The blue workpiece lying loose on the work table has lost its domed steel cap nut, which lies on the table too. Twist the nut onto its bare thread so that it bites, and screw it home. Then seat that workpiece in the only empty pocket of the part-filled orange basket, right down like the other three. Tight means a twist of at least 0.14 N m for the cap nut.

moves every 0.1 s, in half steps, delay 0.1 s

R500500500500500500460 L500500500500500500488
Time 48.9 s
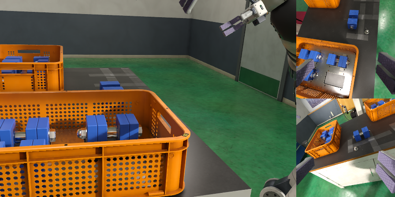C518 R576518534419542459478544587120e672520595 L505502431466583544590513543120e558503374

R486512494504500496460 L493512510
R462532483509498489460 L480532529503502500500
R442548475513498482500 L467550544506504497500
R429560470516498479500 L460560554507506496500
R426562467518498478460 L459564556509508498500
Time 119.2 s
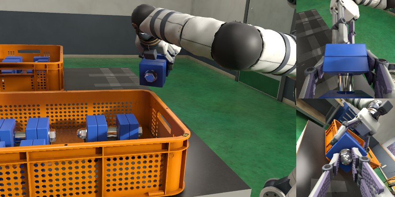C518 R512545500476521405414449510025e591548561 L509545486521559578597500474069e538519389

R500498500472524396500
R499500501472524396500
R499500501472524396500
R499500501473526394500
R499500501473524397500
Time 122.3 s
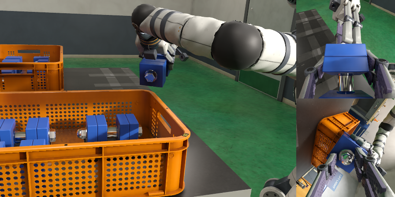C518 R512545499475522406552421468039e593537567 L509545486521559578597500474069e538519389

R500500500512490546500
R500500500523480587500
R500500500528476607500
R500500500529476609500
R500498500529476612500
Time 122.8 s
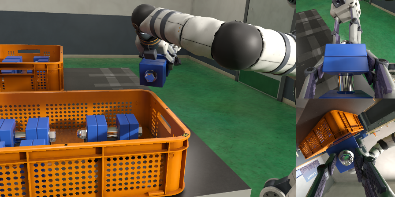C518 R512545499475521406592474470039e593541566 L509545486521559578597500474069e538519389

R500500500529476609500
R501500499529476609500
R501500499529476612500
R500500500528476610500
R500500500529476612500
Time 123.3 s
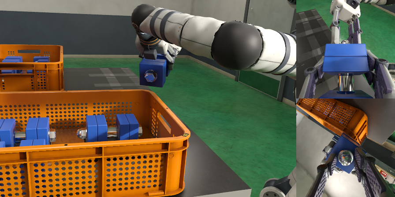C518 R512545499475520405563578500039e592546564 L509545486521559578597500474069e538519389

R500500500529476612500
R501500499529476612500
R500500500529476612500
R500500500529476609500e495502494
R500500500529476609500
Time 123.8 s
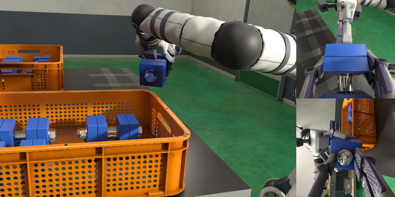C518 R512545499475520405473592526039e592549561 L509545486521559578597500474069e538519389

R501498499531476610500e499496501
R501498499529476609500
R500500500529474612500e499496499
R500500500529474612500
R500500500529476609500e500496500
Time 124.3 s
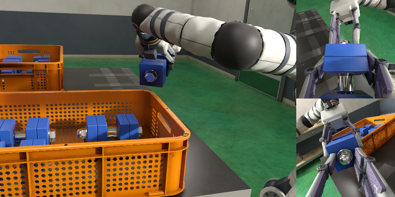C518 R512545499476521405403504525039e591548561 L509545486521559578597500474069e538519389

R500500500531476610500
R500500500529476612500e501498501
R501500499528476610500
R500500500527478603480e500500503
R500500500519486564500
